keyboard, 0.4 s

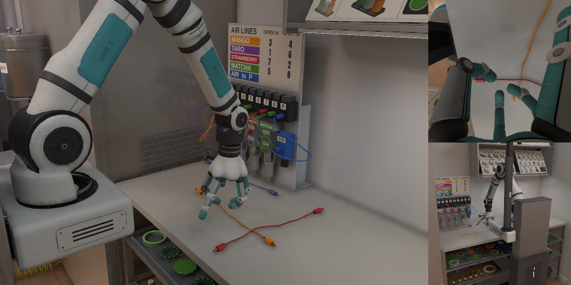R 31 507 961, -5 100 -4, 97 4 -25, 28, tips 0 -22 133, 113 -37 129, 13 18 133, -13 18 133, -113 -37 129. Base. Camera 594, 0 32 95, 100 0 0

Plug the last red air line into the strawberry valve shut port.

> a2 f3 s15 i2 q27
